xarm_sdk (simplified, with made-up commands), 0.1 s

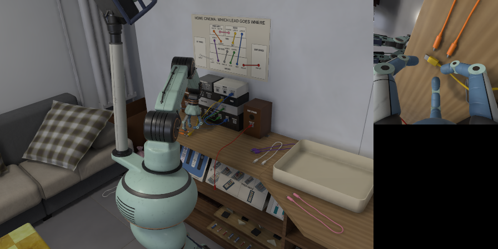R 458 332 42, -24 0 -97, 97 2 -24, 40, tips 0 -46 142, 17 10 132, -17 10 133. Base. Camera -715 -866 923, 61 65 -45, 70 -71 -7
arm.set_servo_cartesian([457.6, 332.2, 41.6, -166.3, -0.1, 90.9])
arm.set_gripper_position(241)
arm.move_thumb(0.0, -45.9, 141.8)
arm.move_index(16.6, 9.6, 132.5)
arm.move_middle(-16.7, 9.8, 132.7)
base.move(0.0, 0.0, 0.0)

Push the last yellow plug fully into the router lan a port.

arm.set_servo_cartesian([457.6, 332.3, 41.9, -166.3, -0.1, 90.9])
arm.set_gripper_position(245)
arm.move_thumb(0.0, -47.3, 140.6)
arm.move_index(17.0, 10.0, 132.4)
arm.move_middle(-16.7, 9.9, 132.9)
